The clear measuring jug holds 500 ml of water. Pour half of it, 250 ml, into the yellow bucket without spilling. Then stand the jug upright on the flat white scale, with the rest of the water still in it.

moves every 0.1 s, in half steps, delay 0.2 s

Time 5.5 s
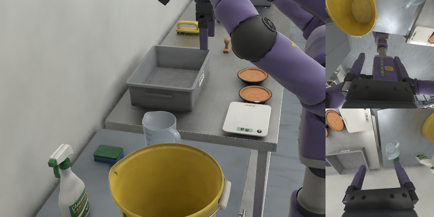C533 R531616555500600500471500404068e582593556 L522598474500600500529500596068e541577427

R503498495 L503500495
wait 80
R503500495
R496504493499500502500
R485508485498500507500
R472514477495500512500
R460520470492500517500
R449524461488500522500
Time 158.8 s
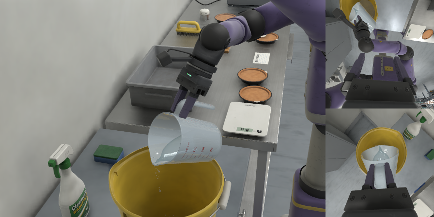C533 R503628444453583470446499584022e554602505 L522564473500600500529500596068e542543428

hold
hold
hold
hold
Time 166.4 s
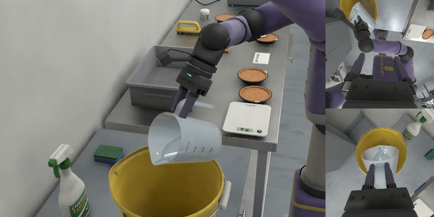C533 R503628444453583470446499584022e554602505 L522564473500600500529500596068e542543428

hold
hold
hold
hold
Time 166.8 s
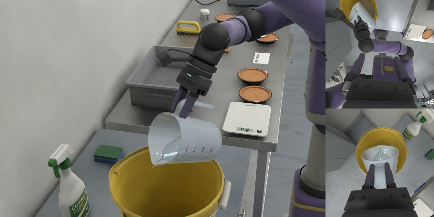C533 R503628444453583470446499584022e554602505 L522564473500600500529500596068e542543428

hold
hold
hold
hold
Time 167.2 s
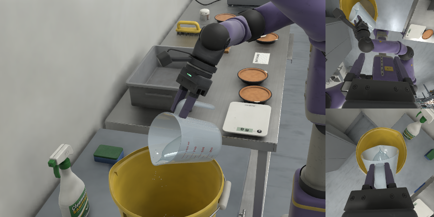C533 R503628444453583470446499584022e554602505 L522564473500600500529500596068e542543428

hold
hold
hold
hold
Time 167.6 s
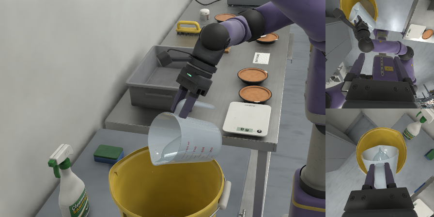C533 R503628444453583470446499584022e554602505 L522564473500600500529500596068e542543428

hold
hold
hold
hold
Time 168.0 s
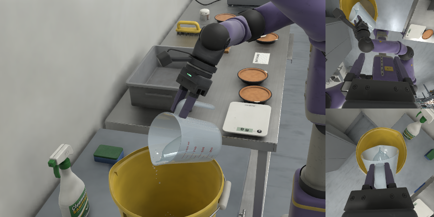C533 R503628444453583470446499584022e554602505 L522564473500600500529500596068e542543428

hold
hold
hold
hold
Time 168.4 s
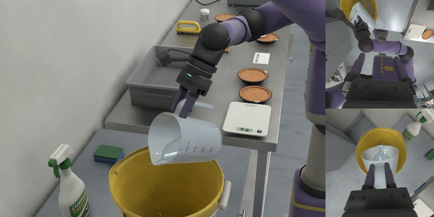C533 R503628444453583470446499584022e554602505 L522564473500600500529500596068e542543428

hold
hold
hold
hold
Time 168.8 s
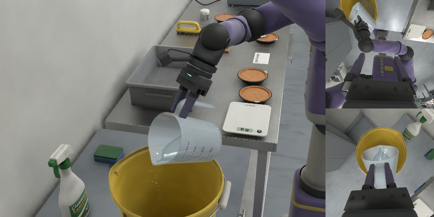C533 R503628444453583470446499584022e554602505 L522564473500600500529500596068e542543428

hold
hold
hold
hold
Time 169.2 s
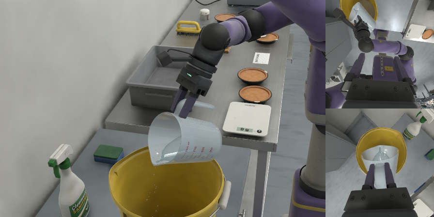C533 R503628444453583470446499584022e554602505 L522564473500600500529500596068e542543428

hold
hold
hold
hold
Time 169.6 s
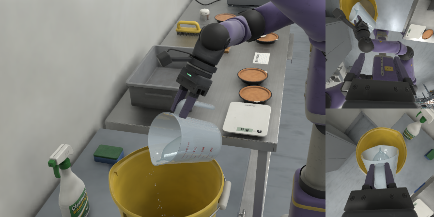C533 R503628444453583470446499584022e554602505 L522564473500600500529500596068e542543428

hold
hold
hold
hold
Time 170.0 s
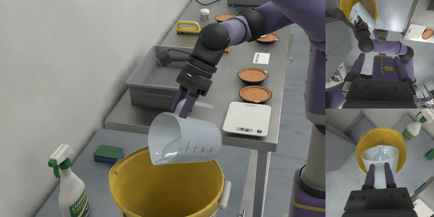C533 R503628444453583470446499584022e554602505 L522564473500600500529500596068e542543428

hold
hold
hold
hold
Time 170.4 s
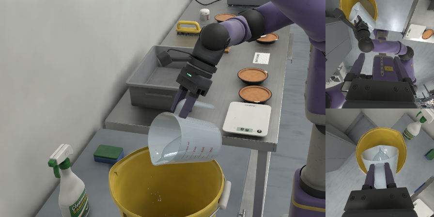C533 R503628444453583470446499584022e554602505 L522564473500600500529500596068e542543428

hold
hold
hold
hold
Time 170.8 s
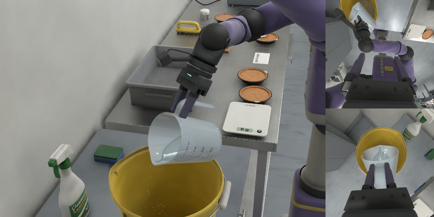C533 R503628444453583470446499584022e554602505 L522564473500600500529500596068e542543428

hold
hold
hold
hold
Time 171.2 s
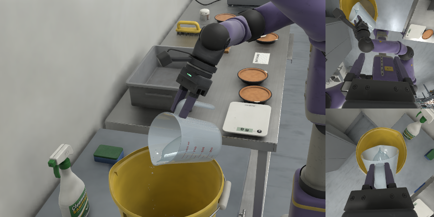C533 R503628444453583470446499584022e554602505 L522564473500600500529500596068e542543428

hold
hold
hold
hold
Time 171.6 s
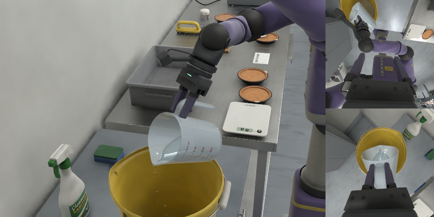C533 R503628444453583470446499584022e554602505 L522564473500600500529500596068e542543428

hold
hold
hold
hold
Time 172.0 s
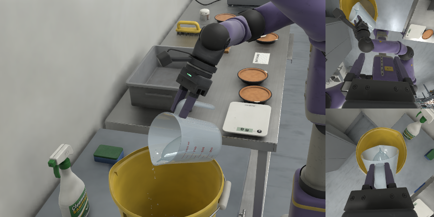C533 R503628444453583470446499584022e554602505 L522564473500600500529500596068e542543428

hold
hold
hold
hold
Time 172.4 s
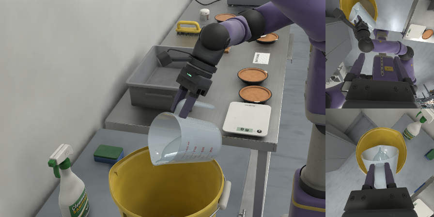C533 R503628444453583470446499584022e554602505 L522564473500600500529500596068e542543428

hold
hold
hold
hold
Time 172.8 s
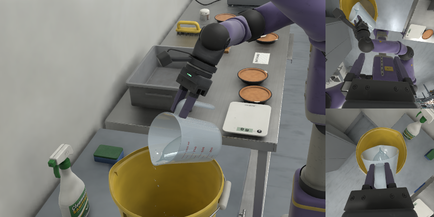C533 R503628444453583470446499584022e554602505 L522564473500600500529500596068e542543428

hold
hold
hold
hold
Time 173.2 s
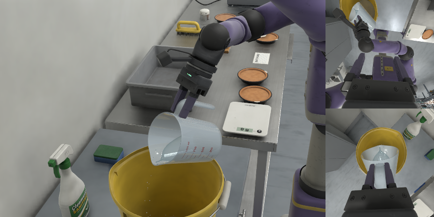C533 R503628444453583470446499584022e554602505 L522564473500600500529500596068e542543428

hold
hold
hold
hold
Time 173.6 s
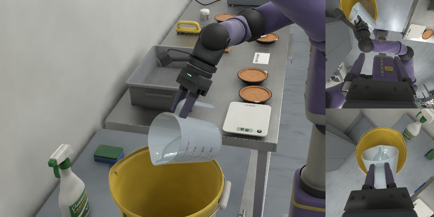C533 R503628444453583470446499584022e554602505 L522564473500600500529500596068e542543428

hold
hold
hold
hold
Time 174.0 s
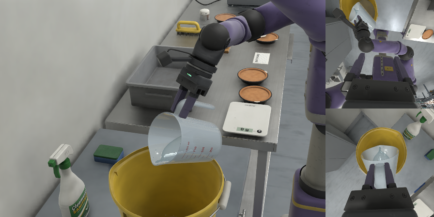C533 R503628444453583470446499584022e554602505 L522564473500600500529500596068e542543428

hold
hold
hold
hold
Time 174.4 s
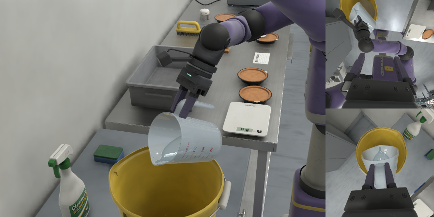C533 R503628444453583470446499584022e554602505 L522564473500600500529500596068e542543428

hold
hold
hold
hold
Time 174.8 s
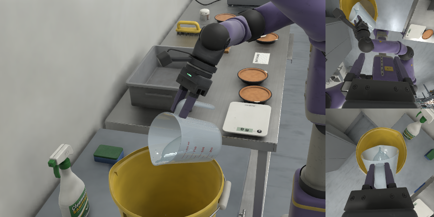C533 R503628444453583470446499584022e554602505 L522564473500600500529500596068e542543428

hold
hold
hold
hold
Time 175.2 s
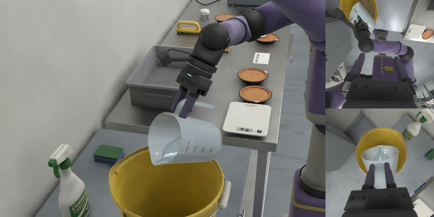C533 R503628444453583470446499584022e554602505 L522564473500600500529500596068e542543428

hold
hold
hold
hold
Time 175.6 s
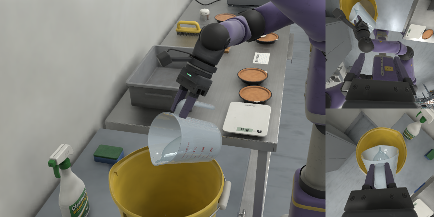C533 R503628444453583470446499584022e554602505 L522564473500600500529500596068e542543428

hold
hold
hold
hold
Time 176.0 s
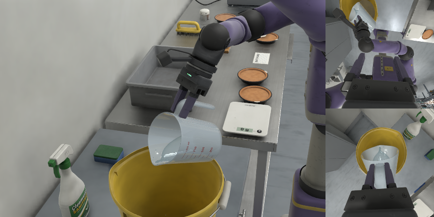C533 R503628444453583470446499584022e554602505 L522564473500600500529500596068e542543428

hold
hold
hold
hold
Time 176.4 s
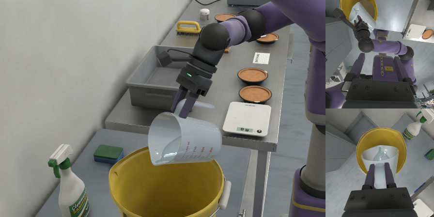C533 R503628444453583470446499584022e554602505 L522564473500600500529500596068e542543428

hold
hold
hold
hold
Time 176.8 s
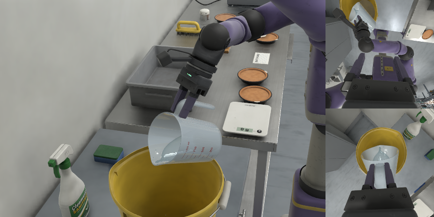C533 R503628444453583470446499584022e554602505 L522564473500600500529500596068e542543428

hold
hold
hold
hold
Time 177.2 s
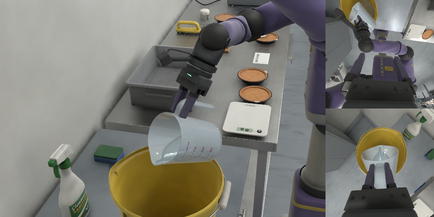C533 R503628444453583470446499584022e554602505 L522564473500600500529500596068e542543428

hold
hold
hold
hold
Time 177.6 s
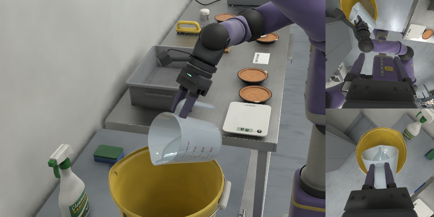C533 R503628444453583470446499584022e554602505 L522564473500600500529500596068e542543428

hold
hold
hold
hold
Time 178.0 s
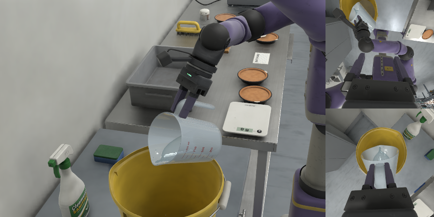C533 R503628444453583470446499584022e554602505 L522564473500600500529500596068e542543428

hold
hold
hold
hold
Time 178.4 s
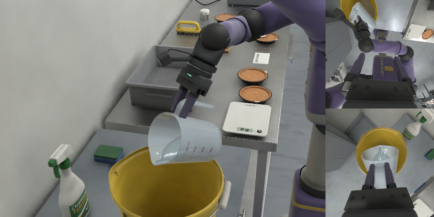C533 R503628444453583470446499584022e554602505 L522564473500600500529500596068e542543428

hold
hold
hold
hold
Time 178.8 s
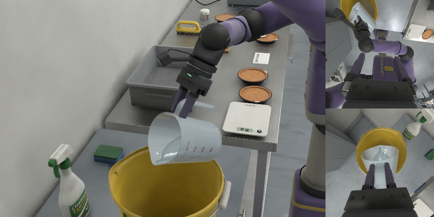C533 R503628444453583470446499584022e554602505 L522564473500600500529500596068e542543428

hold
hold
hold
hold
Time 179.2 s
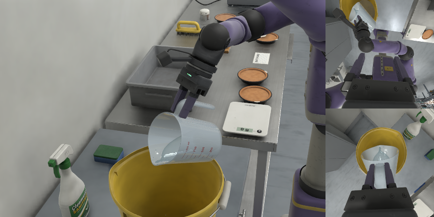C533 R503628444453583470446499584022e554602505 L522564473500600500529500596068e542543428

hold
hold
hold
hold
